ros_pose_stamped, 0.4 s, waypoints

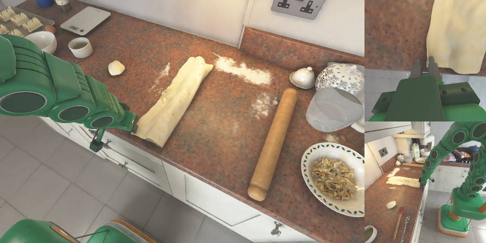R 533 29 935, 29 6 -95, 23 -97 1, 18. Camera 336 -289 1481, 46 28 -84, 48 -88 -3
pose: {position: {x: 0.5326, y: 0.0293, z: 0.9349}, orientation: {x: -0.982, y: -0.114, z: -0.151, w: 0.014}}
gripper: {position: 0.0178}

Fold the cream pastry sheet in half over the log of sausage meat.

pose: {position: {x: 0.5323, y: 0.0291, z: 0.9512}, orientation: {x: -0.982, y: -0.113, z: -0.152, w: 0.017}}
gripper: {position: 0.0228}
